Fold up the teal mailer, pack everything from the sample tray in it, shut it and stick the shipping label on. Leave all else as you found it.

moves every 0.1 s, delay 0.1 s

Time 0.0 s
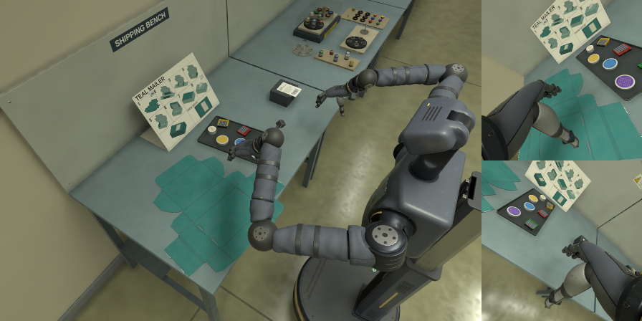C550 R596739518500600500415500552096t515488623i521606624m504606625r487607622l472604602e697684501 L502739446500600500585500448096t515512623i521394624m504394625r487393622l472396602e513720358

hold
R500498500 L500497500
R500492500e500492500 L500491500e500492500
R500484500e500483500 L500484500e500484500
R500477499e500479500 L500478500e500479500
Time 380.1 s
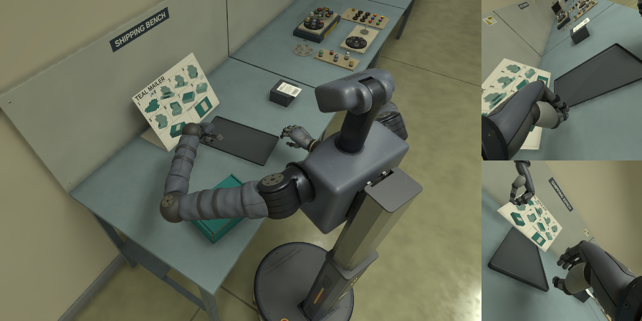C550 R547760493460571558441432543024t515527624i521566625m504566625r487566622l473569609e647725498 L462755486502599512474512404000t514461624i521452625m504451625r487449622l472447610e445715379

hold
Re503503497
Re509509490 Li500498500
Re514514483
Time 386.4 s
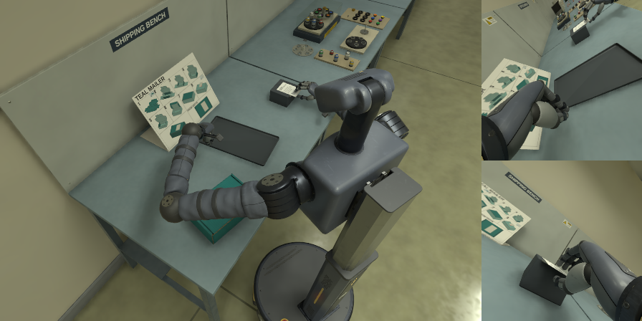C550 R572769585428550548459413528020t514529624i521564625m504564625r487565622l473567609e636747484 L462755486502599512474512404000t514461624i521452625m504451625r487449622l472447610e445715379

Rt501501500i500499500m500498500r500498500l500498500
R500500500t501505500i500496500m500495500r500495500l500495500
Rm500495500r500495500l500495500
Ri500496500m500495500r500495500l500494500
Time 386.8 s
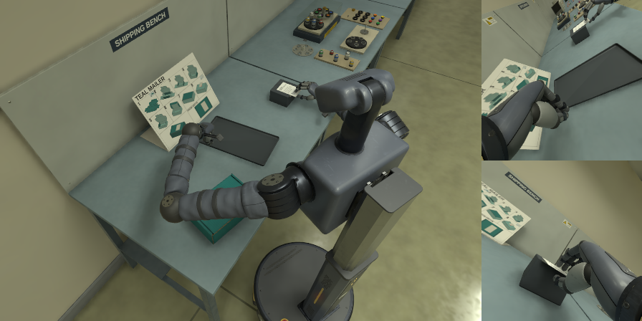C550 R572769585428550548459413528013t515533624i521561625m504560625r487560622l473563609e637747484 L462755486502599512474512404000t514461624i521452625m504451625r487449622l472447610e445715379

Rt500503500i500496500m500495500r500495500l500494500
R500499500t499503500i500496500m500495500r500494500l500494500
Rt499503500i500496500m500495500r500494500l500494500
Rt500504500i500495500m500500499r500495500
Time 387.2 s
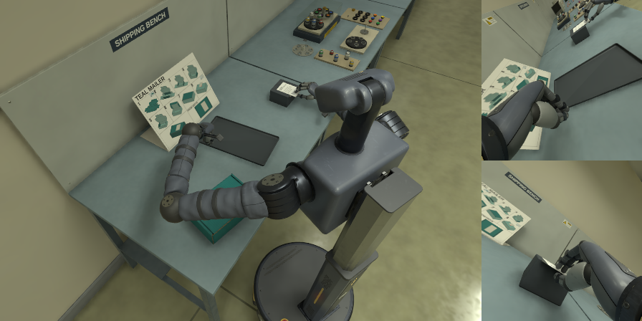C550 R572769585428550548459413528005t515536624i521557625m504555626r487554622l472556610e636747484 L462755486502599512474512404000t514461624i521452625m504451625r487449622l472447610e445715379

Rt500504500i500495500m500501499
Rt500504500i500495500r500499499
Rt501508497i500495498m500497499r501497499l500498500
Rt503523490i499488494m500493497r501495498
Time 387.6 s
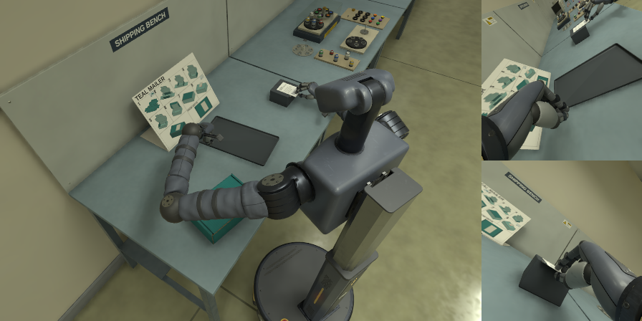C550 R572769585428550548459413528001t515539624i521554626m504556625r487552622l472553610e637747484 L462755486502599512474512404000t514461624i521452625m504451625r487449622l472447610e445715379

Rt505535480i498480489m501490495r501494497
R500497499t505535480i498479489m501490495r501493497
R501491499m501489495l500499500
R503481498
